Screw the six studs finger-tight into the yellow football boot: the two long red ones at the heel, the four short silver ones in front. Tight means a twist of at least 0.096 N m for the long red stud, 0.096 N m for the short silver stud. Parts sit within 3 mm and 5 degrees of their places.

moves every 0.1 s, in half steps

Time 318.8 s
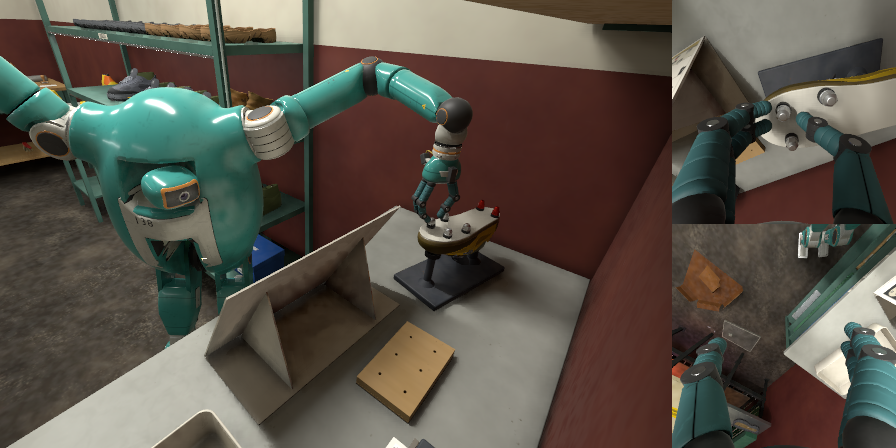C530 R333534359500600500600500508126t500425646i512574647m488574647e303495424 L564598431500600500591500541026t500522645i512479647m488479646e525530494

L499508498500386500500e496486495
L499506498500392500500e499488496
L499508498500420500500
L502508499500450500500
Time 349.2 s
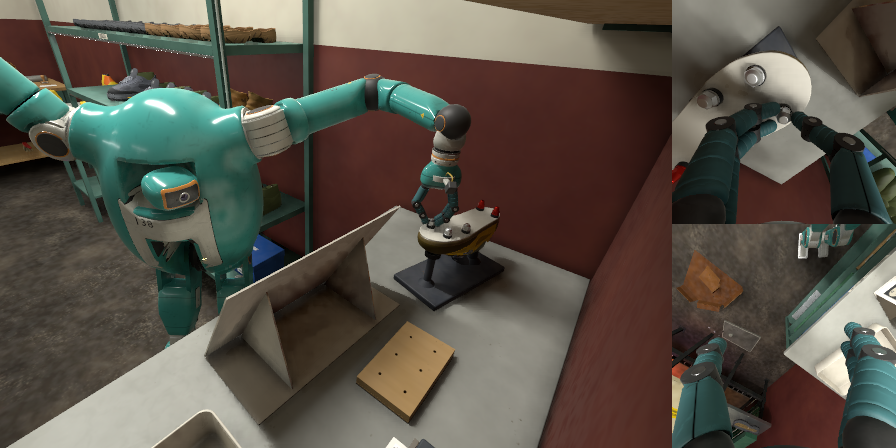C530 R333534359500600500600500508126t500425646i512574647m488574647e303496424 L564601431500600501400500492015t500517645i512486645m488484646e528540496

L500500500499390498500i500490501m500495500e497490500
L500502500500390500500t500502500i500496501
L500500500500390500500e497492500
L500498500500396500500i500501500
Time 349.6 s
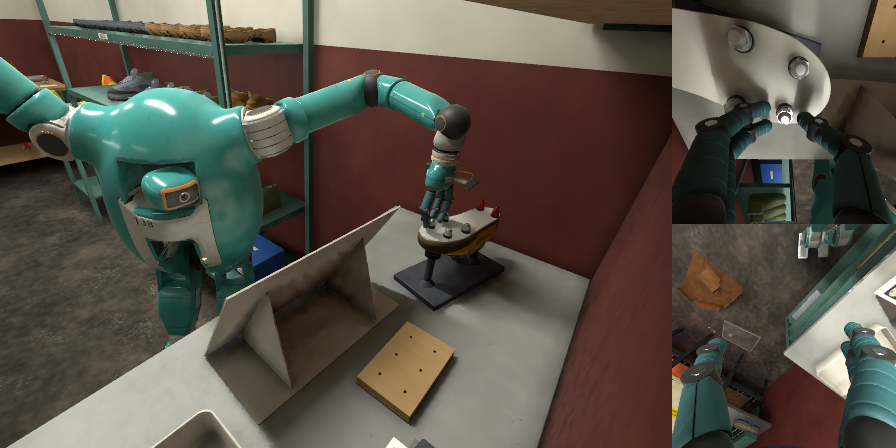C530 R333534359500600500600500508126t500425646i512574647m488574647e303496424 L564601431500600500440500420027t500523645i512478646m488479646e527538495

L500500500500422500500i500501500
L500502500502452499500e500498500
L500500500500478500500
L500500500500494500500
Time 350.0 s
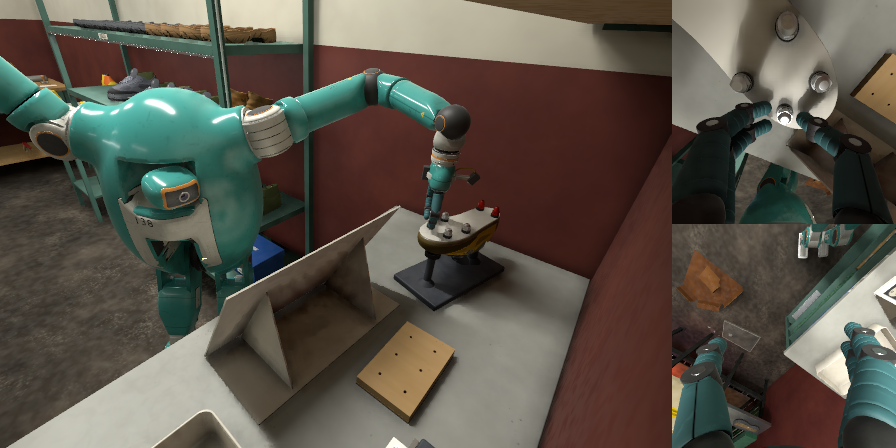C530 R333534359500600500600500508126t500425646i512574647m488574647e303495425 L564601431500600501476501403027t500523645i512478646m488479646e527537495

hold
hold
L502498499t500496500i500504500m500503500
Lt500489500i500511500m500511500
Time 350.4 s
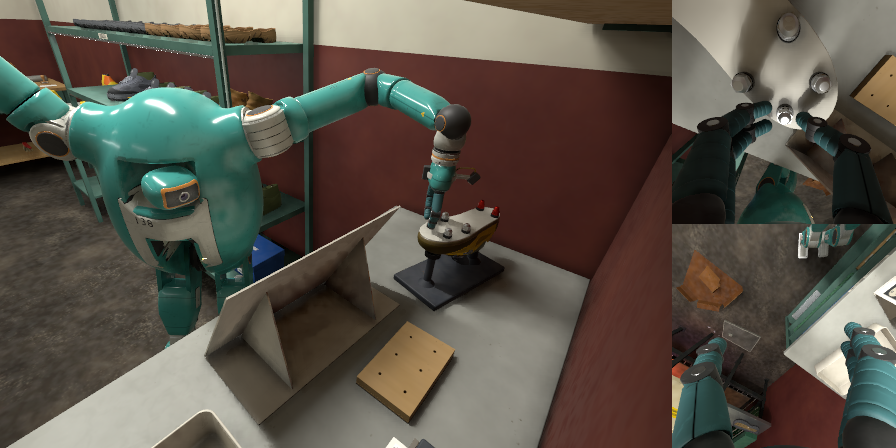C530 R333534359500600500600500508126t500425646i512574647m488574647e303495424 L564601431500600501477501403026t500522645i512479646m488479646e527537495

Lt500494498i500504499m500504499
L500500500500502500500t500498500i500502500m500502500
L501500502500512500500t500501500i500505500m500504500
L501500502500524500500i500504501m500503501
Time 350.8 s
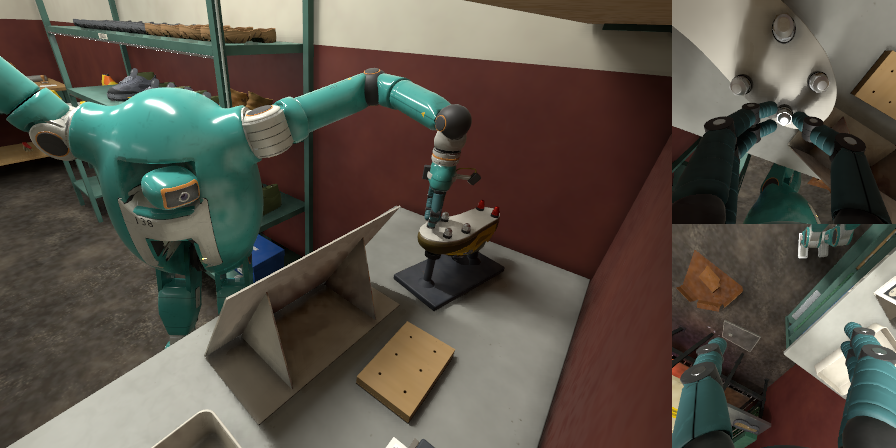C530 R333534359500600500600500508126t500425646i512574647m488574647e303495424 L564601431500600501471501404015t500518646i512486647m488486646e527537495

L500500500500540500500m500504500
L500500500500552500500t500495498i500502499m500502499
L500500500500558500500t500486494i500508496m500508496e503510503
L501498502500558500500t500479490i500514493m500513494
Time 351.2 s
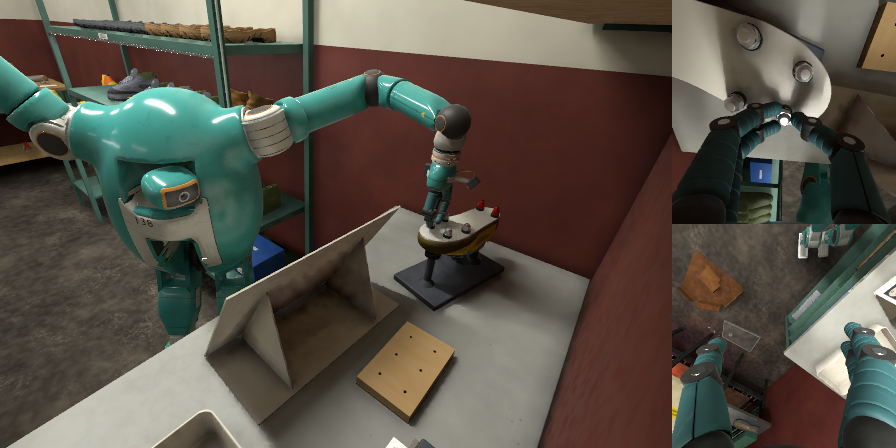C530 R333534359500600500600500508126t500425646i512574647m488574647e303495425 L564601430500600500436501423007t500515644i512491645m488490645e528538495

L501500502500558500500t500478490i500515493m500514494
L501500502500558500500t500479490i500512495m500513494
L501500502500558500500i500509496m500514494e500510503
L500500503500558500500
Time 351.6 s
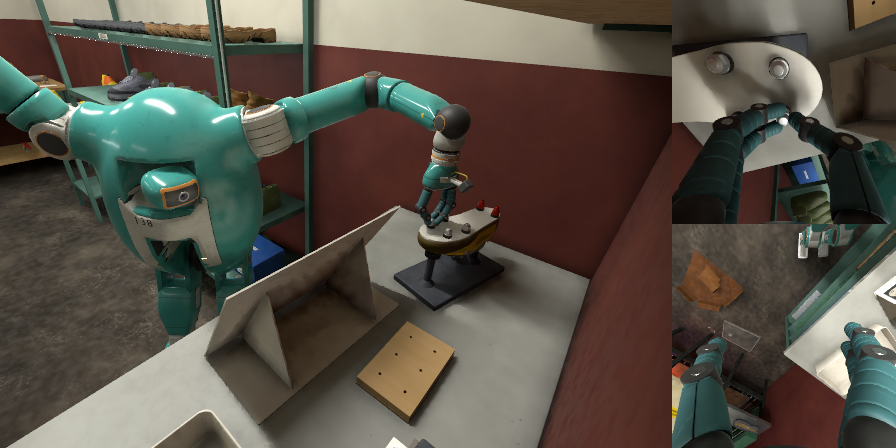C530 R333534359500600500600500508126t500425646i512574647m488574647e303495425 L564601430500600500409501459003t500513644i512494644m488491645e528539495

L501500502500558500500t500480490i500509496
L501500502500560500500m500514494e501508502
L503498503500558500500
L503498503501558502500
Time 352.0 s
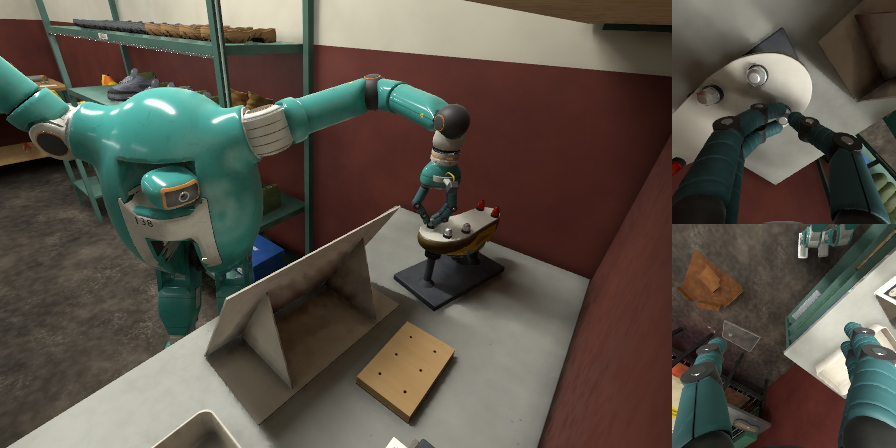C530 R333534359500600500600500508126t500425646i512574647m488574647e303495425 L564601430501600500400501497003t500513644i512494644m488491645e528540496

L501500502501558502500
L501500502500558500500e501510502
L501500502500560500500
L503500500500560500500
